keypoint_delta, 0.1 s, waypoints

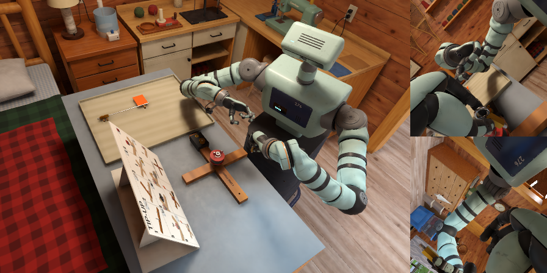R 189 681 697, 24 18 -95, 97 -4 24, 21, tips 14 16 90, 14 63 91, 5 37 62. L 218 707 609, -11 95 30, 47 31 -83, 1, tips 13 -30 104, 13 -49 105, 5 -38 53. Base. Camera 913, 5 74 67, 100 -7 0

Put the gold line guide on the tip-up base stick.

R486494496470517502480514494t501499500i501500500m500500500 L490525493504503487507508480t502484494i503517493m500500500 B500501500
